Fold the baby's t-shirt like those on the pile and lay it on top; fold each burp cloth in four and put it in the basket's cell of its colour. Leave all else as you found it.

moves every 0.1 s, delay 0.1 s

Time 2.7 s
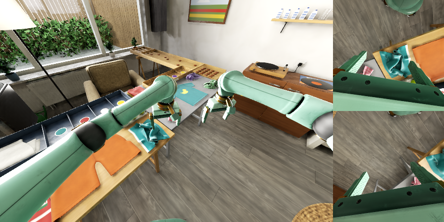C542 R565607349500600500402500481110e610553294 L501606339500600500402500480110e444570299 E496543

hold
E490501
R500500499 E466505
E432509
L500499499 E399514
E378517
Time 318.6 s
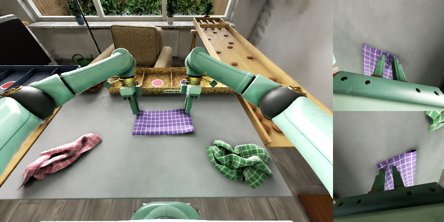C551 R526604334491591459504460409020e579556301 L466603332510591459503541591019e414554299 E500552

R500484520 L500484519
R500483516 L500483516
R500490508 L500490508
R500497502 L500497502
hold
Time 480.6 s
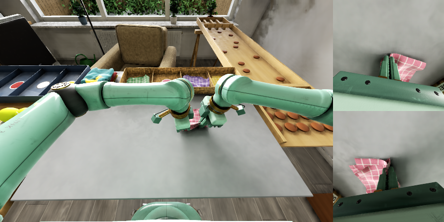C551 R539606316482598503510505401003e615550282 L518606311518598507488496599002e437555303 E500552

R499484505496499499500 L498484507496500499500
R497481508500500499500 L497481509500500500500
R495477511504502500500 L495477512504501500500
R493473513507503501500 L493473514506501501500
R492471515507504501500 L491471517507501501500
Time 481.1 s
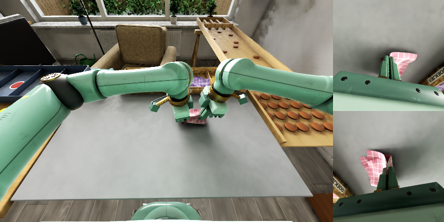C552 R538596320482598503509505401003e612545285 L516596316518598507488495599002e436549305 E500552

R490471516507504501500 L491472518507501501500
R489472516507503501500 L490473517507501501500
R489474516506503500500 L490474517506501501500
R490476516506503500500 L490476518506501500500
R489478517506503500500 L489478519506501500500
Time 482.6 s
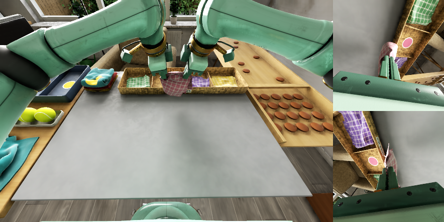C552 R520565347484593534494534406003e594528297 L499565345517593534492467594002e424532304 E500552

hold
hold
hold
hold
hold
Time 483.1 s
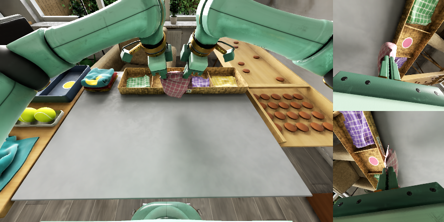C552 R520565347484593534494534406003e593528297 L499565345517593534492467594002e424532304 E500552

hold
hold
hold
hold
hold
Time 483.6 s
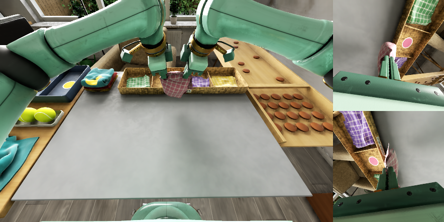C552 R520565347484593534494534406003e593528297 L499565345517593534492467594002e424532304 E500552

hold
hold
hold
hold
hold
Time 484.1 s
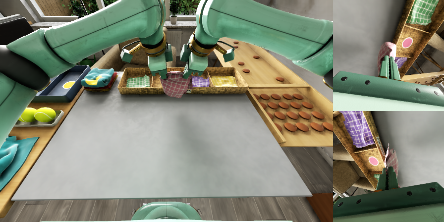C552 R520565347484593534494534406003e594528297 L499565345517593534492467594002e424532304 E500552

hold
R500509502502500500500 L500509501502500500500
R500518503504500500500 L500518503504500500500
R500523503505501500500 L500523503505499500500
R500521501505501501500 L501521501505499500500
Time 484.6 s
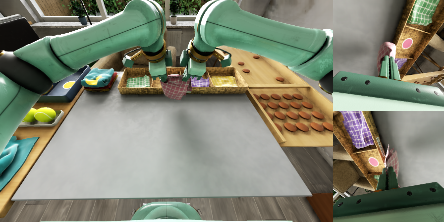C552 R520570348484591537494537407003e594530297 L499570346517591537492464593002e424535304 E500552

R500519494504501500500 L500519494504500500500
R500519488503500500500 L500519488503500500500
R500519482502500500500 L500518482503500500500
R500519477502501500500 L500517478
R500519476 L500518476
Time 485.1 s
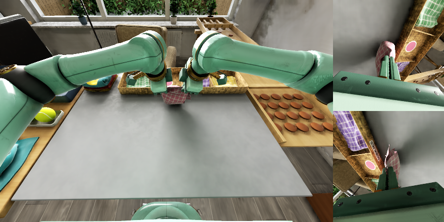C552 R520580343484589543493542410003e597537296 L499580341517589543491458590002e421542303 E500552

R501520477 L500519476500499500500
R501520479 L500521478
R501521479 L501521478
R499519479 L501520479
R499518480 L500518480
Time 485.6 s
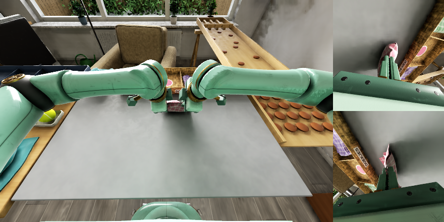C552 R520591331484589543492543410003e600542295 L499591329516589544490457590002e419547302 E500552

R500517481 L500517481
R501515483 L500516483
R501514484 L500515484
R500513486 L500513486
R500512487 L500512487
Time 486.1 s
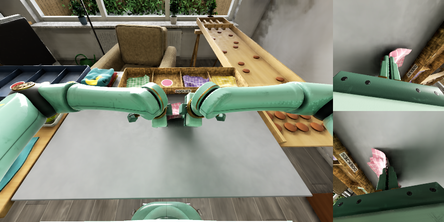C552 R520599322484589543492543410003e601547293 L499599320516589543490458590002e418552301 E500552

R500510488 L500510488
R500505493 L500505492
R500502497
L500500499
hold
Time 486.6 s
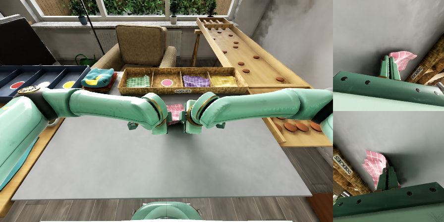C551 R520603319484589543493543410003e601550293 L499603317516589543490458590002e418555300 E500552

hold
R500501498 L500502499
R500503498500500500514 L500503499500500500514
R500502500500500500510 L500502500500500500510
R500499503500500500517 L500498502500500500506
R500496504 L499497503
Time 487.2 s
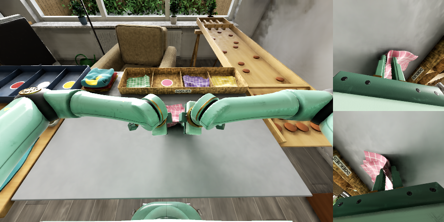C551 R520604318484589543493542410013e601551293 L499604316516589543490458590016e418556300 E500552

R500496503 L499496503
R501496496 L500496496
R501495487 L500494488
R500492481 L500491482
R501489481500500500503 L499487482500500500503
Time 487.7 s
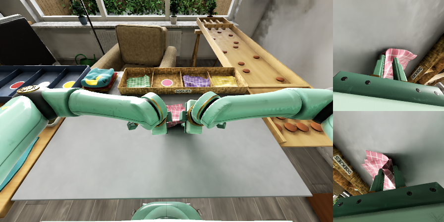C552 R521602317484589543493542410024e601550293 L499602315516589543490458590022e418554300 E500552

R505487489497499500500 L496486490497501500500
R510487499493498500506 L491486499493502500507e489492498
R515483506488498500500 L485484505488502500500e481491495
R519479509485498500505 L480480508485502500506e478487494
R521475510484497500500 L478476509484503500500
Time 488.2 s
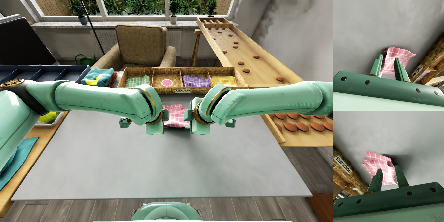C552 R524596314483592535494534406033e605544291 L495595312517592534492466594031e414549300 E500552

R520477509485497500500 L480477508485503500503
R516481507488498500500 L484481506488502500500
R511486505491498500500 L489487504491501500500
R506492502 L494493502
R502497500499500500505
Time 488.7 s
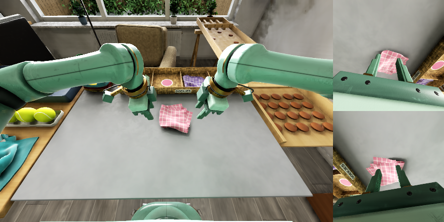C551 R533585318482598511499511401038e611536287 L486585316518598511496489599040e406542297 E500552

hold
R500500500
hold
L500499500500501500500
hold
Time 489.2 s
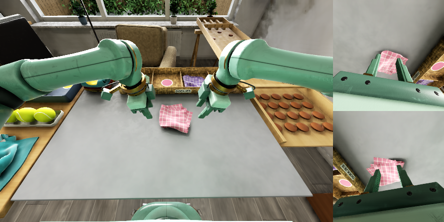C552 R534585318482598510499510401043e611536287 L485584316518598510496490599040e406542297 E500552

L500499499500500500500
R500499499500500500503 L500500499
L500500500500499500500
R502499500500500499494 L502500501499496500500
R505499500 L505500502499492500503
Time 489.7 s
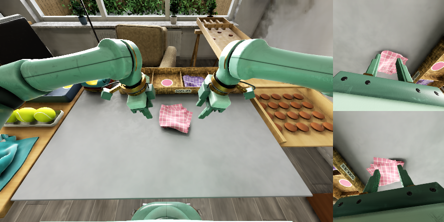C551 R534585318482598510499510401042e611536287 L485584316518598510496491599040e406542297 E500552

R507499500499500500500 L508499502498488501500
R509499499499500500500 L510499503498485501495
R510500499 L510500504498484501500
R510500499 L510500504498484500500
R510499499499500499500 L510500504497484500500
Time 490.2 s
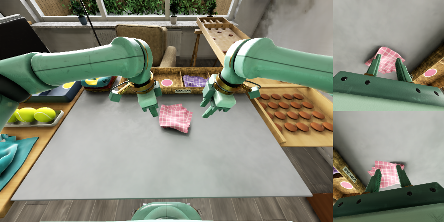C551 R538585318483598509499509400040e614536285 L490584318514598510472494596038e411538300 E500552

R510498499 L510499504497484501500
R510499500 L510499504497483501500
R510499500 L510499504498483500500
R510499500499500500500 L510500504498484500503
R510499499499500500503 L510500504498484501500
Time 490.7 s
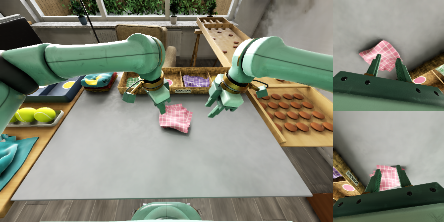C551 R543584318483598508499508400040e617536282 L495584320511599509445498583038e418534302 E500552

R510499499 L510500504497484501495
R510498499500500499496 L510499503497484500494
R510498499 L509500503498483500500
R510499499499500499500 L509500503498483501500
R510499500 L510500503497484501500e514497502
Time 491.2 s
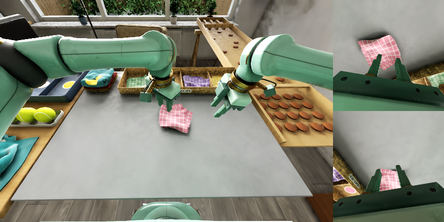C552 R549584318484598507499507400039e620536279 L501585323507600507422501563035e426530304 E500552

R510499500 L510499503497484500500
R510499500 L509500503498484500500
R510499499499499499503 L509500503498483501503
R510499500 L510500503498483501500
R510499500499500500495 L510500503499484500495
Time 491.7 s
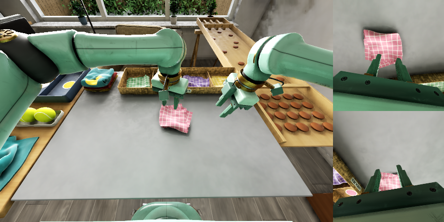C551 R554584318485599505500505400042e622536276 L506585325504600503407502537038e433527305 E500552

R510499500 L510500503500484500500
R509499499 L510501503500483500500
R510499499499500499500 L509501503500483500500
R510499499 L509501503499484500500
R510499500 L510501503499484500500
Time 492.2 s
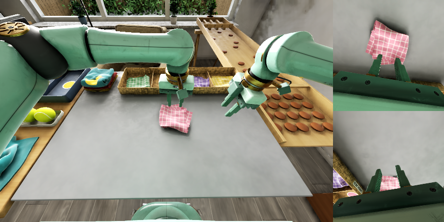C552 R559584318486599504500504400037e625536272 L511586327502600503400502507033e440525304 E500552

R510499500 L510502503500483501500
R510499499 L509502503500483501500
R510498499499500499500 L509502503500483500503
R509498499 L510503503499484500500
R510499500 L510503503499484500495
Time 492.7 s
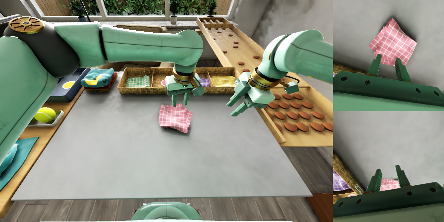C551 R564583318486599503500503400037e627536269 L517587329501600502403501477036e447523304 E500552

R510499500 L509503503500483500500
R510499499499500499503 L509503503500483500500
R510499499 L509503503500484500500
R510499500499500500497 L509504502500484501500
R510498500 L509504502500483501500
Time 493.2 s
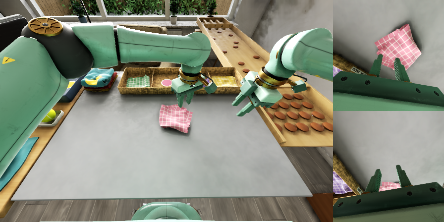C552 R570583318487599502500502400040e629536267 L522589331499600501414500449031e455523303 E500552

R510498500 L510504503499483500503
R510498500500500499500 L509504503499483500500
R510499499 L509504502500484500497
R510499499499499499500 L509504502500484500500
R510499499 L510504502500483500500
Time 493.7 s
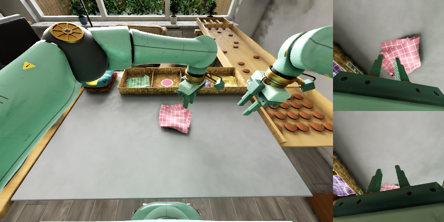C552 R575582318487599501500501400035e630536264 L527592332498600499433498426030e462524301 E500552

R509499500499500499503 L509505503500483500500
R509499500 L509505502499484500500
R507499500500500500496 L507504501499487500500
R506499499500500500500 L505502501500491500500
hold
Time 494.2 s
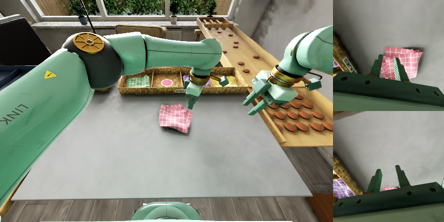C552 R580582318488599500501500400034e631536262 L531594334498600497456497410030e469526299 E500552

hold
L499500499500500500500
hold
L500499500
L500499500
hold
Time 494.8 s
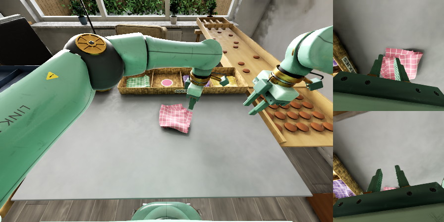C551 R580582318488599500500500400034e631536261 L531594334498600497458497409030e470527299 E500552

hold
hold
L500503499500499500500
L500507499
L500512499500498500500
L500515499500497500500
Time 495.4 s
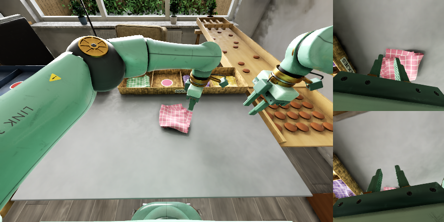C551 R580582318488599500500500400034e631536261 L531596334498600497459497409030e470527299 E500552

L500516499500497500500
L500516499500497500504
L500516498
L500516498500498500497
L500512499500498500500
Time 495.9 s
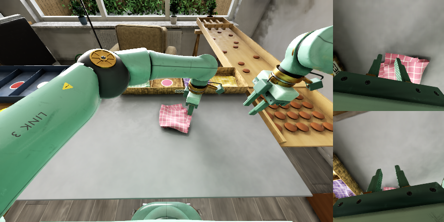C552 R580582318488599500500500400034e631536261 L531605334498600497463496407033e471532299 E500552

L500508499500498500497
L500503499
L500501499500500500496
R500500500 L499501499
L499501499500500500493
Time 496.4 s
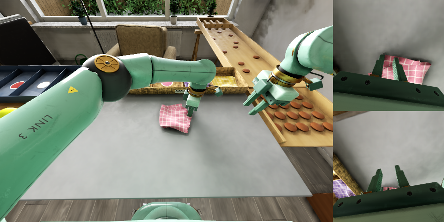C551 R580582318488599500500500400034e631536262 L531608334498600497465496406024e471535299 E500552

L499501498
L500501498499500500497
L500501498
L500501498500500500495
L499501498500500500500
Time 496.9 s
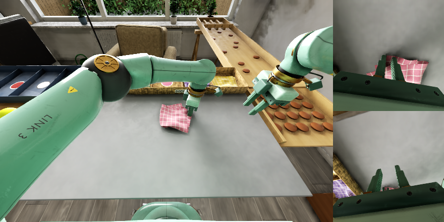C551 R580582318488599500500500400034e631536262 L531608333498600496465495406010e471535299 E500552

L499501498499500500497
L499501498
L499501498500500501497
L499501498
hold
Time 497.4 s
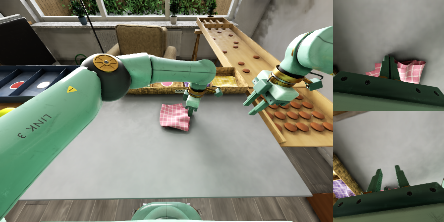C551 R580582318488599500500500400034e631536262 L531608332497600496465495406001e471535299 E500552

L499501498499500500500
hold
hold
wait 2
L499496500501502499500
L499491501503503499500
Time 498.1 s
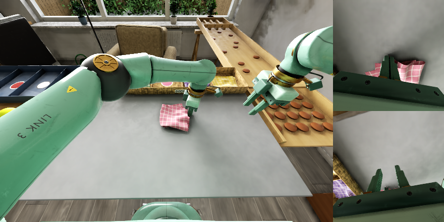C551 R580582318488599500500500400034e631536262 L531608332497600495465494406001e471535299 E500552

L498486502504503498500
L498485502504504498500
L497486502502508499500
L496487501501511500500
L495486500500513500500
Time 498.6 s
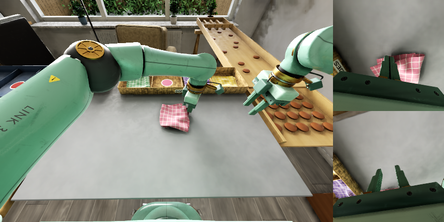C551 R580582318488599500500500400034e631536261 L530601333500600500456500410001e467529301 E500552

L493485500500514500500
L492485500500514500500
L492486500500513500500
L495491500499508500500
hold
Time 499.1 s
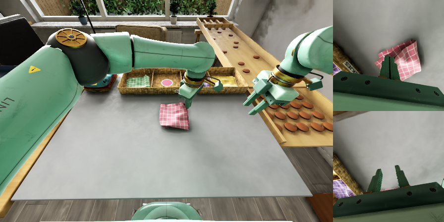C551 R580582318488599500500500400034e631536261 L526594333500600501436501423001e462526302 E500552

hold
hold
R499499500 L495493499501507500500
R499499501 L490485499501514500500e489488501
R498499502500501499500 L487482499500518500500
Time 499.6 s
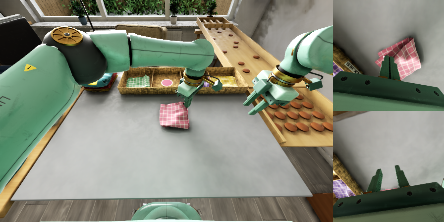C552 R580582318488599500500500400034e631536262 L525592333500600501430500428001e460525302 E500552

R497499502500501499503 L487483499499518500500
R496500502 L487484499499518500500
R496500503500500499496 L487485499500518500500
R496499503 L487486498500518501500
R495499503500501500500 L486488499500518501500
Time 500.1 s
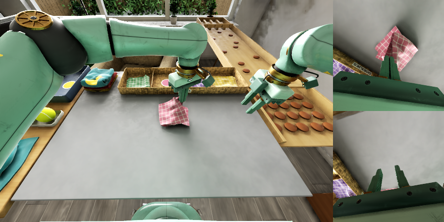C551 R578582320490599500500500400033e630536264 L518584333500600501411501455001e452521303 E500552

R495500502500501500500 L487489499500518500500
R494500503 L487491499500518500500
R493500503500501499500 L487492499500517500500
R492500504500501499503 L486494499500518500500
R491500504 L486494498500518500500
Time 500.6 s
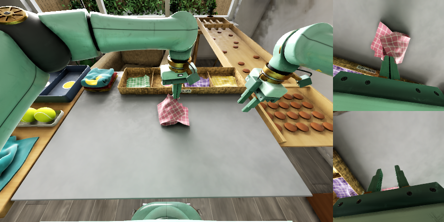C551 R575583322491600500498499400035e628535267 L511579332500600501401500485001e445520303 E500552

R489500504500500499495 L485494499500518500500
R488500505500501499500 L486495499500518499500
R486501506 L486496499500518499500
R485501506500501499500 L486496498500518500500
R484501505 L485495498500518500500
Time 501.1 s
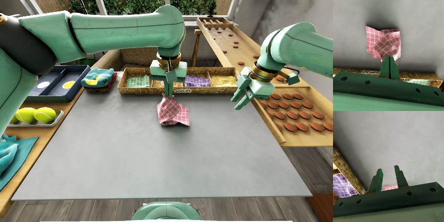C552 R569583325492600499497499400031e625535272 L504577332502600501402502519001e436522304 E500552

R484501505501501499500 L486496498500518500500
R483501506 L486497499500518499500
R483502506500500499500 L487498498500518499500
R483502506500500499500 L487499498500518500500
R482501506500501499500 L487500498500518500500
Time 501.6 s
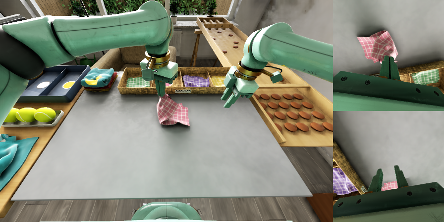C552 R561584328494600500496499400031e619535280 L496575331503600500413503550001e428524303 E500552

R481501506500501499500 L487500498501517499500
R479502507500501499500 L486501498501516499500
R478503507501501499500 L487502498501516499500
R477504507501501499500 L488503498500516499500
R477504506500501499500 L488503498501517499500
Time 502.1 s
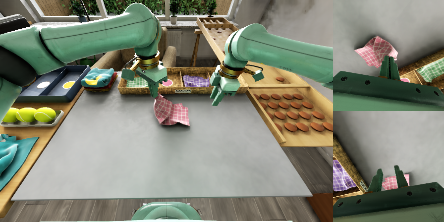C552 R550586332496600500494500400031e611534287 L489576330505600501432503574001e421528302 E500552

R477504506500501499500 L487504498501516499500
R477504507500501499500 L488504498501516499500
R478504506 L489505498500516500500
R480504505501501499500 L490505498501517500500
R482505504501501499500 L490505498501517499500
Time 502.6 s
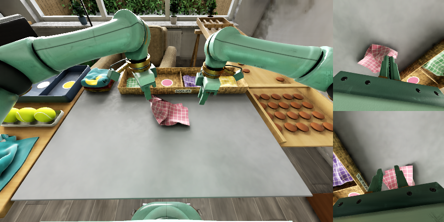C552 R538588336498600499492499400031e600535294 L483579329507600500457503590001e415533301 E500552

R482506504 L490505498501517499500e490516496
R483508503500501499500 L491505498501516499500
R485508503 L492506499502516499500
R486507503 L492507499502517498500
R487506503 L493507498501516498500
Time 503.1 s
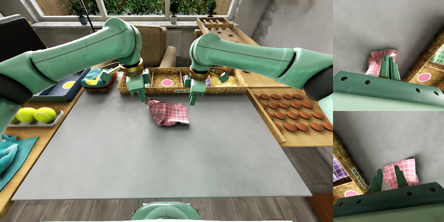C552 R530592338500600500491500400031e592536299 L478582329509600500486501599001e410541299 E500552

R492504502 L496504499501510499500
R497502500
hold
R500499499500500499500
hold
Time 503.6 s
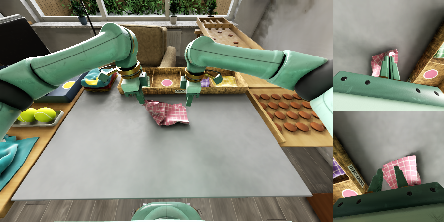C551 R527594339500600500491500400031e588538300 L476583329510599500498500600001e408544298 E500552

hold
hold
R500504501500497500500
R499508504499494500505
R498513506498490500500
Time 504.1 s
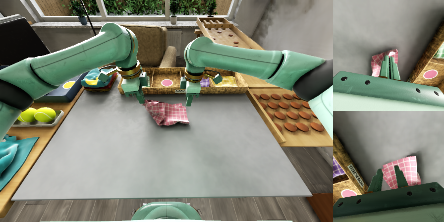C551 R527595339501600499493499400031e588538300 L476583329510599500498500600001e408544298 E500552

R497514507498488501500
R498513506498489500500
R499510505499493500500
R499508502500496500500
R500509500500499500503
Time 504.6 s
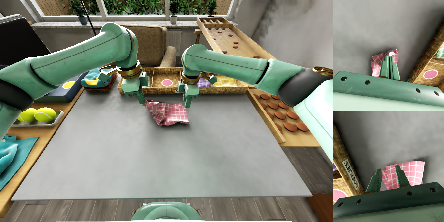C552 R526601343501600496510496401036e584543301 L476583329510599500498500600001e408544298 E500552

R500513499500500500500
R500516499500500500495
R500513499
R500509499
R500504500
